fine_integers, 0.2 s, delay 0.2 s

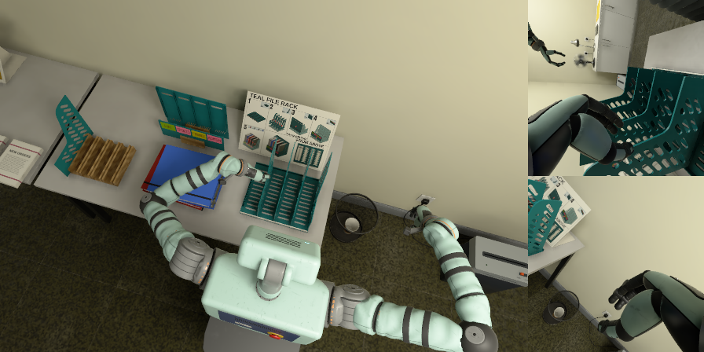R 394 -421 384, 0 0 -100, 100 0 0, 27, tips 12 20 105, 18 59 105, 3 59 105. L 472 142 250, 55 -13 -83, 18 98 -4, 24, tips 13 -22 104, 18 -58 105, 4 -58 105. Base. Camera -137 20 1523, 43 7 -90, 27 -96 5
39388,-42062,38436,22206,22214,15,2657,1210,1972,10461,1775,5883,10541,349,5895,10515,47244,14250,25015,2103,25378,-1144,2378,1302,-2202,10416,1773,-5846,10515,350,-5833,10536,0,0,0

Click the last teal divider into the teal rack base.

39405,-41963,38466,22206,22211,-6,2661,1222,1945,10463,1769,5898,10577,352,5915,10590,44636,23896,26980,1594,25611,-1337,2656,1298,-1942,10464,1801,-5928,10541,351,-5853,10567,1,2,0
